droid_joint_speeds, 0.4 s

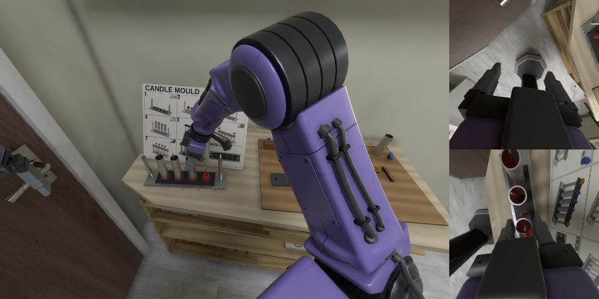R joints 149 -9 -8 102 57 -50 -72, 551 -197 951, 21 27 -94, 80 -60 0, 44. L joints 158 14 23 90 5 -90 49, 511 186 1106, 0 0 -100, 0 -100 0, 94. Torso joints 705. Base. Head -34 43. Camera 119 -46 1426, 60 -41 -69, -56 -83 0

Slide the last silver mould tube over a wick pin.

[0.23, -0.06, -0.05, -0.04, -0.01, -0.32, 0.25, 0.53, 0.00, 0.00, 0.00, 0.00, 0.00, 0.00, 0.00, 0.00, -0.001, 0.000, 0.000, 0.000, 0.00, 0.00]
